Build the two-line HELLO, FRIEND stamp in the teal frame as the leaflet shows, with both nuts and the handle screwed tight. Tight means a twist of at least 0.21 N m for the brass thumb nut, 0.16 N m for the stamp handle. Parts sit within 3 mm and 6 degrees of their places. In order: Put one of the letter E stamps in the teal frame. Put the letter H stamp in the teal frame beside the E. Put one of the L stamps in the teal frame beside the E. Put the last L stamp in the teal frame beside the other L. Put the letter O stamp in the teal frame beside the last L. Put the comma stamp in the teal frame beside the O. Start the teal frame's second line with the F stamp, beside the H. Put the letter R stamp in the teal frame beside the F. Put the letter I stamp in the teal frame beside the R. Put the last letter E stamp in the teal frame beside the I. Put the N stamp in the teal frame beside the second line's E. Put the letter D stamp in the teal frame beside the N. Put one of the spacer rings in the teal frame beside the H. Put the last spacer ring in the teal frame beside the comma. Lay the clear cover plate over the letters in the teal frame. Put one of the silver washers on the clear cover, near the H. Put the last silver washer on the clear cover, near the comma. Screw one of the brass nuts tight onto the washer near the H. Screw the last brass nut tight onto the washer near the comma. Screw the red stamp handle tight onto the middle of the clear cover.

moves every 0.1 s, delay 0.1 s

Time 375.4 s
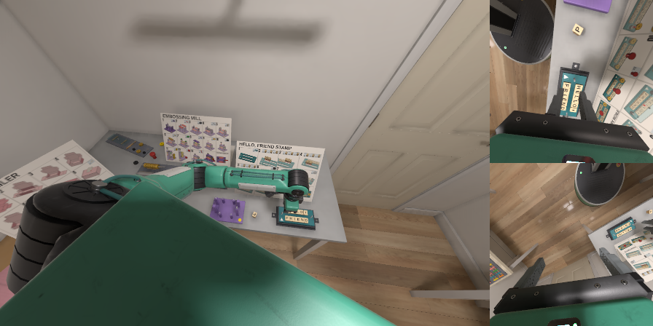C552 R634586256500600499413500549110e653569173 L545673321501600501513499599030e454627333 E529552

L450483507500499501500
L451484506500499501500
L452485506
L453486507499499500500
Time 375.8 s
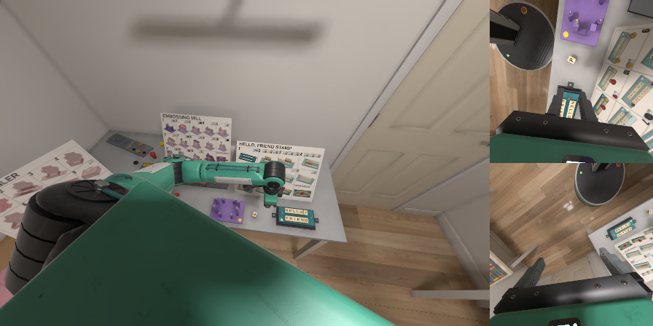C552 R634586256500600499413500549110e653569173 L522665325501600501511499599030e430622336 E529552

L452489508500498500500
L450491508
L450492507500499501500
L450494505499499501500
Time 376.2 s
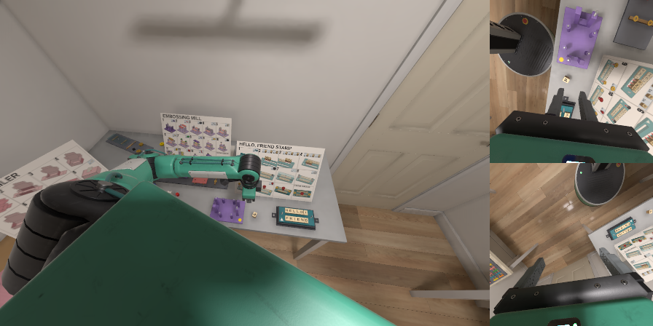C552 R634586256500600499413500549110e653569173 L504661328501600502509498600030e414616335 E529552

L450494505
L449495505500499500500
L450495505500498500500
L450495504
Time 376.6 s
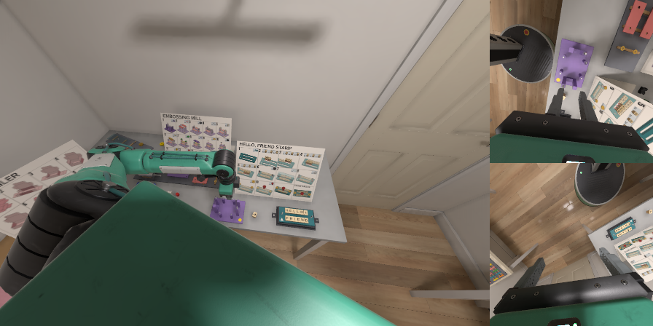C552 R634586256500600499413500549110e653569173 L484659330501600501508499600030e392604331 E529552

L450494503500499500500
L449494502500499500500
L448495503500499500500
L448496506500499500500
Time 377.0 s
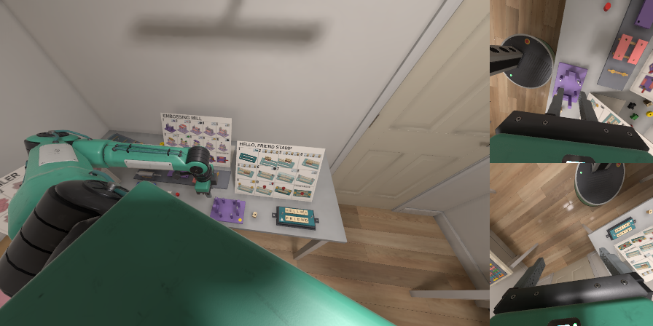C552 R634586256500600499413500549110e653569173 L463657332501600501506499600030e374583323 E529552

L447496508500499500500
L446497510500499500500
L448498512500499500500
L450499513500499500500
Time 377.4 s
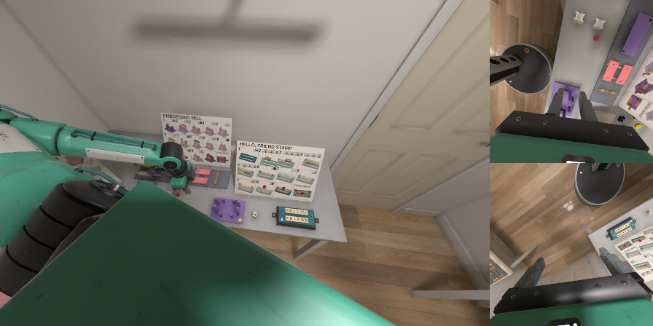C552 R634586257500600499413500549110e653569174 L440656337501600501504499600030e363557315 E529552

L450500515500499500500e496463484
L450502515500499500500
L450503516500499500500
L450503515500499501500
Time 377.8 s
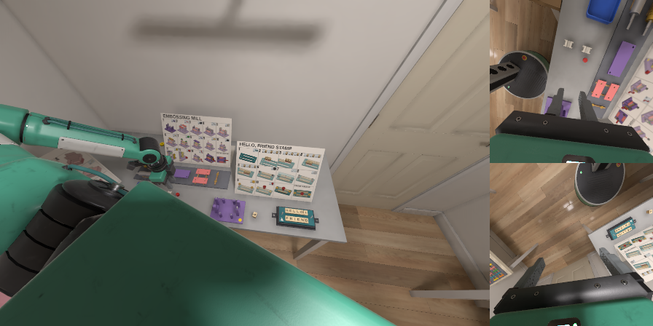C552 R634587257500600499413500549110e653569174 L417657344501600501503499600030e361537307 E529552

L450501515500499501500
L452500515500499500500
L451501516
L450502517501499500500
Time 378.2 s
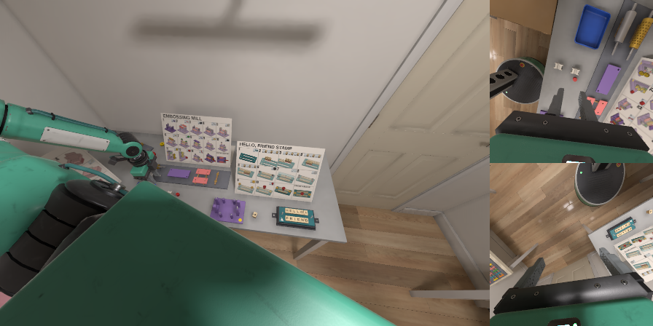C552 R634587257500600499413500549110e653569174 L399657350501600501502499600030e361531304 E529552

L451502516
L452501515500499501500
L453500516
L453500515500499500500
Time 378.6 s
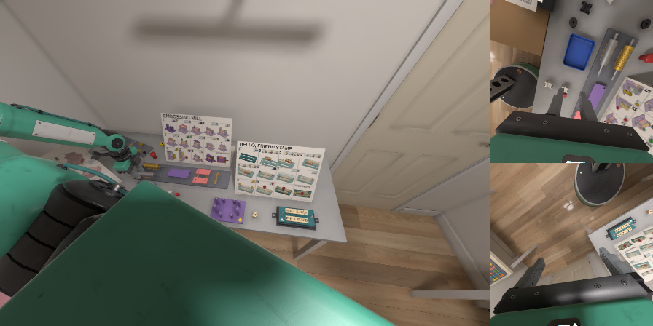C552 R634587257500600499413500549110e653569174 L378658358500600501500499600030e361530303 E529552

L453501515
L453502516
L454502516501499501500
L456502514
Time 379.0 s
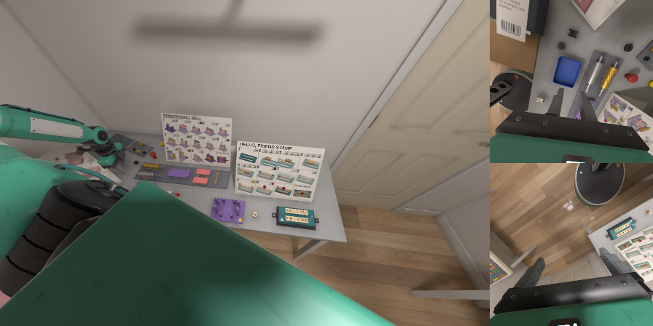C552 R634587257500600499413500549110e653569174 L358659365501600501499499600030e360534303 E529552

L463501512500499500500
L469501510
L476500507
L483500504
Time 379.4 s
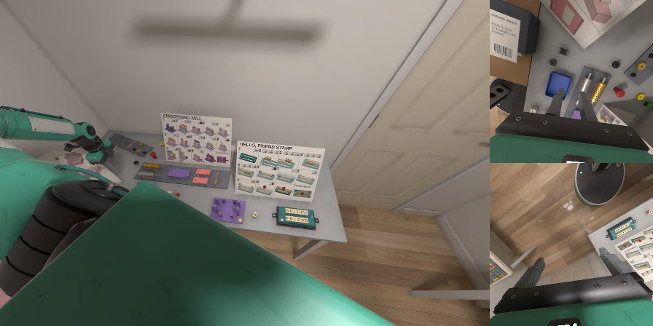C552 R634587257500600499413500549110e654569173 L343660371501600500498500600030e360541305 E529552

L491499501
hold
hold
hold
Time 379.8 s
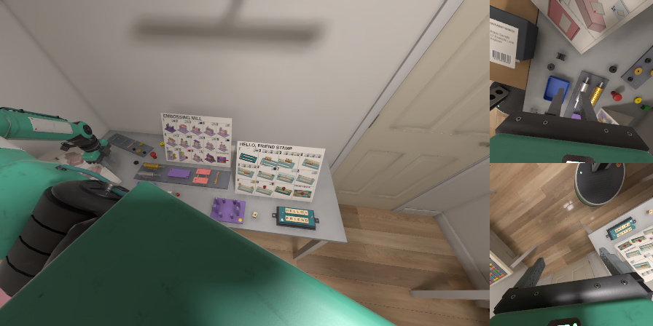C552 R634587257500600499413500549110e654569173 L340661371501600501498499600030e360543306 E529552

hold
hold
L502499499
L502499498
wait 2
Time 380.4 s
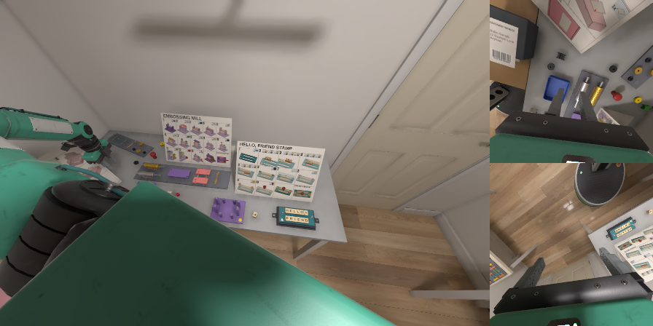C552 R634587257500600499413500549110e654569173 L340661371501600501498499600030e360543306 E529552

hold
B502502500
B507509500
L500499500 B514518499
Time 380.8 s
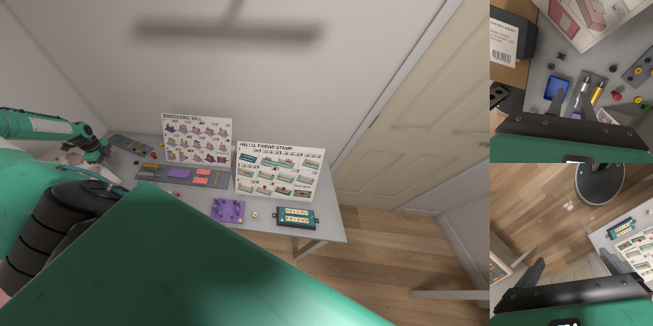C552 R634587257500600499413500549110e653569174 L340660372501600501498499600030e360543306 E529552

B522528498
B529536498
B534543499
B537547498
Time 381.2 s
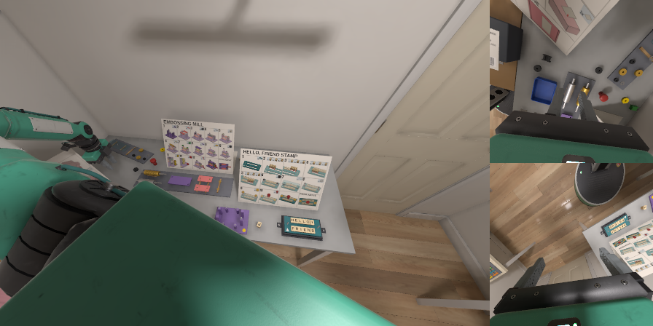C552 R634587257500600500413500549110e654570172 L340660372501600501498499600030e360543304 E529552

B540550498
B541552498
B541551498
B538548498
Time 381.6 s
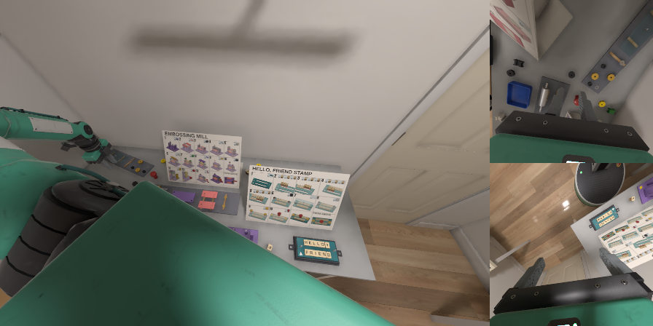C552 R634587257500600499413500549110e655570171 L340660371501600501498499600030e361543302 E529552

B535544498
B530538498
B524529499
B516520499
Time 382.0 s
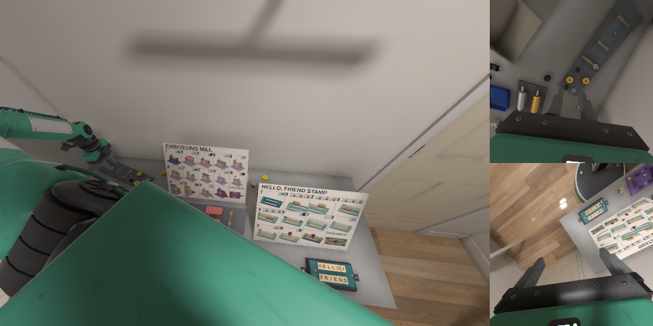C552 R634586256500600499413501549110e655569170 L340661371501600500498500600030e361542302 E529552

B508511499
hold
hold
hold
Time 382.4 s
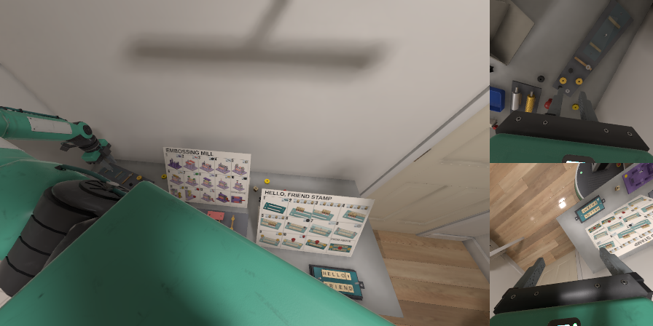C552 R634586256500600499413501549110e654569172 L340660371501600501498499600030e360542305 E529552

hold
hold
hold
hold
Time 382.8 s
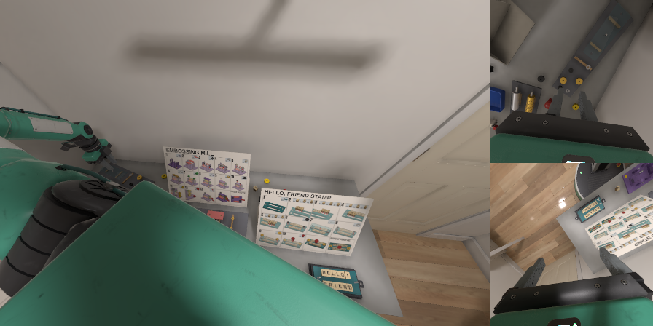C552 R634587257500600499413500549110e654570173 L340661371501600501498499600030e360543305 E529552

hold
hold
hold
L500508499
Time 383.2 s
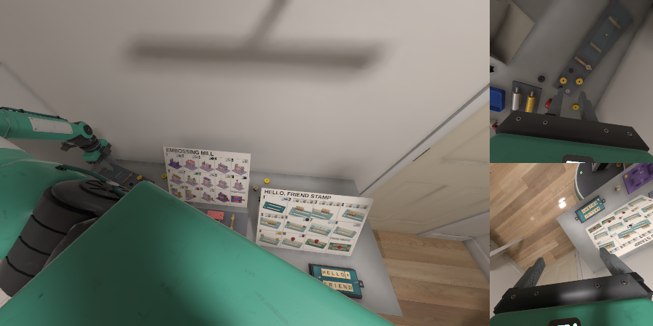C552 R634587257500600499413500549110e653569174 L340660371501600501498499600030e360543306 E529552

L499518499
L499529497
L499537496
L499544497500500501500
